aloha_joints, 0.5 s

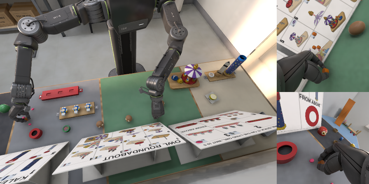R joints 99 87 -123 68 -120 51 -92, 404 -736 26, 14 1 -99, 8 -100 0, 6, tips 13 29 104, 20 46 105, 5 50 105, -8 34 48, -18 34 43. L joints 80 -5 -97 49 53 -54 41, 654 -88 21, 8 17 -98, -91 41 0, 4, tips 12 -27 104, 14 -49 105, 6 -38 53, -8 -34 48, -18 -34 44. Torso joints 634. Base. Camera 841 -294 726, -45 22 -87, 40 92 3
[1.391, -0.092, -1.688, 0.852, 0.932, -0.947, 0.711, 0.04, 0.012, -0.027, 0.104, 0.014, -0.049, 0.105, 0.006, -0.038, 0.053, -0.008, -0.034, 0.048, -0.018, -0.034, 0.044, 1.724, 1.518, -2.140, 1.184, -2.087, 0.887, -1.607, 0.08, 0.013, 0.029, 0.104, 0.020, 0.046, 0.105, 0.005, 0.050, 0.105, -0.008, 0.034, 0.048, -0.018, 0.034, 0.043, 0.634, 0.000, 0.000, 0.000]

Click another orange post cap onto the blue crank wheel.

[1.445, -0.016, -1.660, 1.005, 0.937, -1.027, 0.746, 0.00, 0.015, -0.047, 0.097, 0.016, -0.032, 0.097, 0.006, -0.038, 0.053, -0.008, -0.034, 0.048, -0.018, -0.034, 0.044, 1.822, 1.626, -2.006, 1.460, -2.192, 1.089, -1.682, 0.00, 0.013, 0.045, 0.098, 0.019, 0.042, 0.103, 0.004, 0.039, 0.100, -0.009, 0.035, 0.047, -0.018, 0.035, 0.042, 0.634, 0.000, 0.000, 0.000]
